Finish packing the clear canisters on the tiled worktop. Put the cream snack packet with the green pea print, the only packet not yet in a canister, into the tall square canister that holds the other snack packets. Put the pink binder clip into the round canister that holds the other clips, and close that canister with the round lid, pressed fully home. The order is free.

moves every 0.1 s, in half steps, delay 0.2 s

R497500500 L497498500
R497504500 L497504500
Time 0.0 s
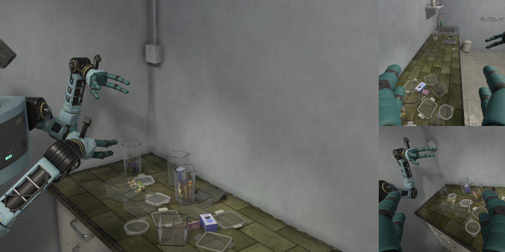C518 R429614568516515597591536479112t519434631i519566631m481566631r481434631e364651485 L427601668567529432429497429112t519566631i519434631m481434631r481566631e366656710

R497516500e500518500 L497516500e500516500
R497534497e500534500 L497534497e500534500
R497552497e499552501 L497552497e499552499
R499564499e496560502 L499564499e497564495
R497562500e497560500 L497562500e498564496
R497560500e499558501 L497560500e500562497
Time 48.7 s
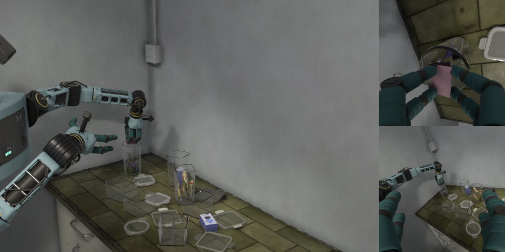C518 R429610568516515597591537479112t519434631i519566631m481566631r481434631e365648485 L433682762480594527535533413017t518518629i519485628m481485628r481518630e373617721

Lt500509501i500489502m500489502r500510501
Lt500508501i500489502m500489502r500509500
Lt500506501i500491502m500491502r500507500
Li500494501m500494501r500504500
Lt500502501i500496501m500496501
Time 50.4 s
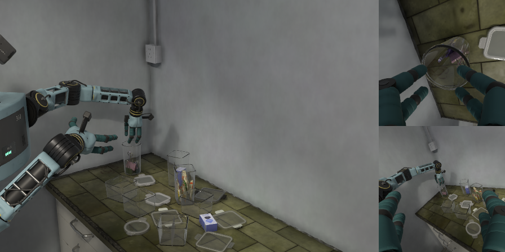C518 R429610568516515597591537479112t519434631i519566631m481566631r481434631e365648485 L432680762480594527535533413041t518529631i519471631m481471631r481529631e373616721

L511474446510482480500t500508500i500492500m500492500r500508500
L511476424514476472500t500505500m500495500
L513486399515470465500t500509500i500490500m500490500r500510500
L515496379516464461500t500505500i500494500m500494500r500506500
L514508362516462455500t500511500i500488500m500488500r500512500
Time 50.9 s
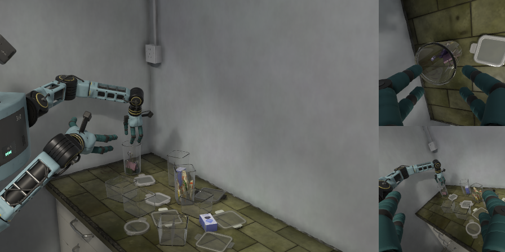C518 R429610568516515597591537479112t519434631i519566631m481566631r481434631e364648485 L435677754487594532547534419056t518536631i519464631m481464631r481536631e369611722

L515518352517458454500t500505500i500495500m500495500r500505500
L514526346519458452500t500512500i500488500m500487500r500513500
L515530342519458452500t500505500i500494500m500494500r500506500
L517530343519460452500t500513500i500487500m500487500r500513500
L517530343519460452500t500505500i500494500m500494500r500506500
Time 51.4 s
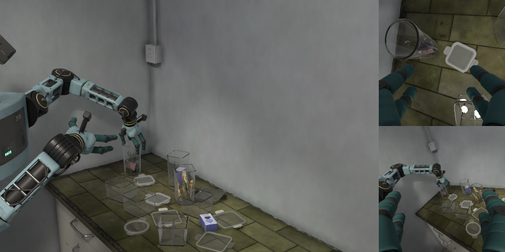C518 R429610568516515597591537479112t519434631i519566631m481566631r481434631e365648485 L439679728505590544575526439082t518550631i519451631m481451631r481549631e365605722

L515528342519466452500t500511500i500488500m500488500r500512500
L515528339517472457500t500505500i500493500m500493500r500507500
L512528334515484462500t500508500i500492500m500492500r500508500e580644438
L509528331514494469500e589624421
L506528325514508478500i500497500e599592411
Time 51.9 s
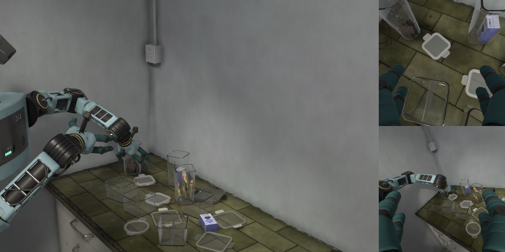C518 R429610568516516597591537479112t519434631i519566631m481566631r481434631e365647485 L443685698519580557592507461108t518562632i519438631m481438631r481562631e375624720

L503526320513518485500e614552403
L501526319514526488500e630508394
L502524321514530491500e637476381
L505524330514532491500e629466365
L505526338512530492500e608470355
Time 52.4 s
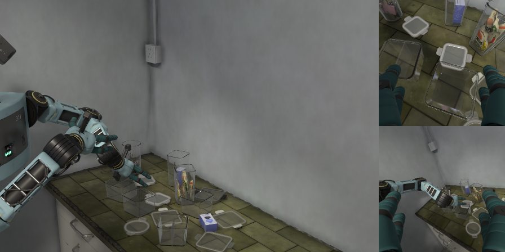C518 R429610568516516597591537479112t519434631i519566631m481566631r481434631e365647485 L445691663533571562589498454112t518566632i519434631m481434631r481566631e395642703

L505530354510526495500e586474357
L502532372507522495500e563476363
L501532397505516497500e544478381
L500530422e529482405
L500522452e515490438
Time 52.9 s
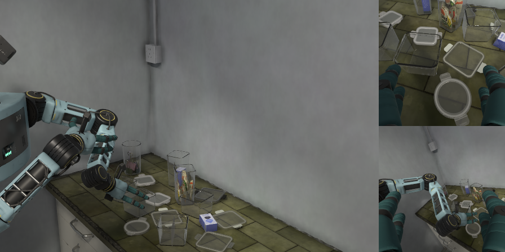C518 R429610567516515598591537479112t519434631i519566631m481566631r481434631e365648485 L446697633547565560579499439112t518566632i519434631m481434631r481566631e416637676

L499512475e507494468
hold
L499502499499502499500
hold
hold
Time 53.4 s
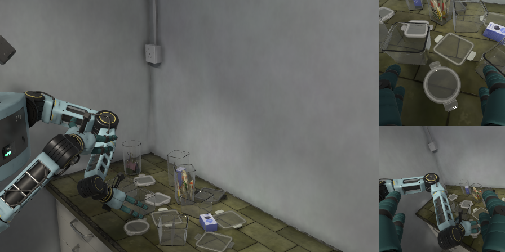C518 R429610567516515598591537479112t519434631i519566631m481566631r481434631e364647485 L446701625549564559578499437112t518566632i519434631m481434631r481566631e420635664

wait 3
L499498504
L500500506
hold
L499500504
hold
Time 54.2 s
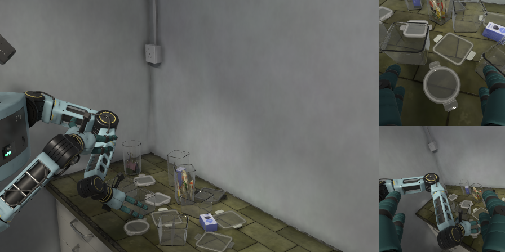C518 R429610567516515598591537479112t519434631i519566631m481566631r481434631e364647485 L446701625550564559577499436112t518566632i519434631m481434631r481566631e420634664

hold
L503518508e503496494
L509540514e504494490
L518564522e505492483
L521576527e502502480
L523578528
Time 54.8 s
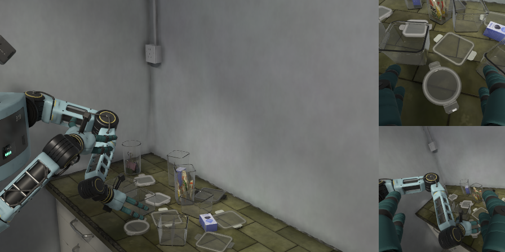C518 R428610567516515598591537479112t519434631i519566631m481566631r481434631e364648485 L447703626550563559577499436112t518566632i519434631m481434631r481566631e420634663

L518570527
L515556522
L509540516
L505524510
hold
